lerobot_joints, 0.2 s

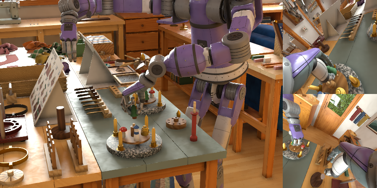R joints 110 53 -85 76 104 -61 -25, 598 -256 328, 0 0 -100, 71 70 1, 27, tips 15 26 125, 23 68 125, 6 68 125, -10 40 66. L joints 90 29 -92 86 82 -41 -12, 513 -6 131, -1 0 -100, -40 92 0, 17, tips 15 -30 124, 24 -61 125, 6 -62 125, -10 -42 56. Torso joints 482. Base. Camera 1581 1000 701, -70 -63 -32, -67 75 -2
{"right_j1.pos": 109.6, "right_j2.pos": 52.9, "right_j3.pos": -84.6, "right_j4.pos": 75.6, "right_j5.pos": 103.7, "right_j6.pos": -61.1, "right_j7.pos": -25.1, "right_grip.pos": 28, "right_thumb_x.pos": 15.0, "right_thumb_y.pos": 26.0, "right_thumb_z.pos": 124.6, "right_index_x.pos": 23.3, "right_index_y.pos": 67.8, "right_index_z.pos": 125.4, "right_middle_x.pos": 6.4, "right_middle_y.pos": 68.0, "right_middle_z.pos": 124.9, "right_ring_x.pos": -10.0, "right_ring_y.pos": 39.9, "right_ring_z.pos": 65.8, "left_j1.pos": 90.2, "left_j2.pos": 29.3, "left_j3.pos": -92.3, "left_j4.pos": 85.6, "left_j5.pos": 82.0, "left_j6.pos": -40.9, "left_j7.pos": -12.4, "left_grip.pos": 18, "left_thumb_x.pos": 15.1, "left_thumb_y.pos": -29.5, "left_thumb_z.pos": 124.2, "left_index_x.pos": 24.0, "left_index_y.pos": -61.2, "left_index_z.pos": 125.2, "left_middle_x.pos": 6.4, "left_middle_y.pos": -62.4, "left_middle_z.pos": 125.4, "left_ring_x.pos": -9.9, "left_ring_y.pos": -42.3, "left_ring_z.pos": 56.3, "t1.pos": 482.1, "forward.pos": 0.0, "left.pos": 0.0, "turn_left.pos": 0.0}

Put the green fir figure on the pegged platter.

{"right_j1.pos": 109.6, "right_j2.pos": 52.9, "right_j3.pos": -84.6, "right_j4.pos": 75.7, "right_j5.pos": 103.7, "right_j6.pos": -61.1, "right_j7.pos": -25.1, "right_grip.pos": 28, "right_thumb_x.pos": 15.1, "right_thumb_y.pos": 25.6, "right_thumb_z.pos": 124.6, "right_index_x.pos": 23.3, "right_index_y.pos": 68.4, "right_index_z.pos": 125.3, "right_middle_x.pos": 6.5, "right_middle_y.pos": 68.1, "right_middle_z.pos": 124.9, "right_ring_x.pos": -10.1, "right_ring_y.pos": 40.3, "right_ring_z.pos": 65.1, "left_j1.pos": 87.5, "left_j2.pos": 26.9, "left_j3.pos": -93.9, "left_j4.pos": 82.6, "left_j5.pos": 73.1, "left_j6.pos": -37.2, "left_j7.pos": -2.5, "left_grip.pos": 3, "left_thumb_x.pos": 16.8, "left_thumb_y.pos": -40.3, "left_thumb_z.pos": 121.2, "left_index_x.pos": 22.9, "left_index_y.pos": -55.6, "left_index_z.pos": 123.4, "left_middle_x.pos": 6.2, "left_middle_y.pos": -56.5, "left_middle_z.pos": 123.1, "left_ring_x.pos": -9.9, "left_ring_y.pos": -41.5, "left_ring_z.pos": 56.9, "t1.pos": 481.8, "forward.pos": 0.0, "left.pos": 0.0, "turn_left.pos": 0.0}
